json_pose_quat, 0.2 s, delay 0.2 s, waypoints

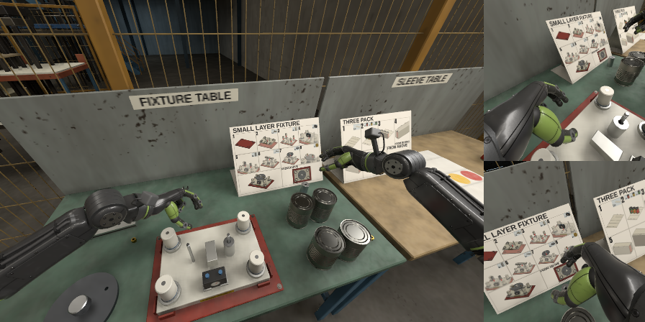R 613 -296 203, 30 70 -65, 92 -39 0, 56, tips 15 12 124, 24 82 125, 6 82 125, -10 40 66, -22 39 60. L 439 148 134, -5 -54 -84, -98 19 -7, 54, tips 15 -12 124, 24 -81 125, 6 -81 125, -10 -40 66, -21 -39 59. Base. Camera 111 0 584, 80 0 -60, 0 -100 0
{"right": {"position": [0.613, -0.296, 0.203], "rotation": [0.231, -0.756, -0.502, -0.350], "gripper": 0.056, "thumb": [0.015, 0.012, 0.124], "index": [0.024, 0.082, 0.125], "middle": [0.006, 0.082, 0.125], "ring": [-0.010, 0.040, 0.066], "little": [-0.022, 0.039, 0.060]}, "left": {"position": [0.439, 0.148, 0.134], "rotation": [0.196, 0.603, -0.746, 0.205], "gripper": 0.054, "thumb": [0.015, -0.012, 0.124], "index": [0.024, -0.081, 0.125], "middle": [0.006, -0.081, 0.125], "ring": [-0.010, -0.040, 0.066], "little": [-0.021, -0.039, 0.059]}, "base": [0.000, 0.000, 0.000]}

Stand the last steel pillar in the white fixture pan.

{"right": {"position": [0.636, -0.296, 0.117], "rotation": [0.251, -0.700, -0.600, -0.295], "thumb": [0.015, 0.011, 0.124], "index": [0.023, 0.082, 0.125], "little": [-0.021, 0.039, 0.059]}, "left": {"position": [0.461, 0.191, 0.163], "rotation": [0.199, 0.682, -0.647, 0.276], "gripper": 0.058, "thumb": [0.015, -0.011, 0.124], "index": [0.024, -0.083, 0.125], "middle": [0.006, -0.084, 0.125], "ring": [-0.010, -0.040, 0.065]}}
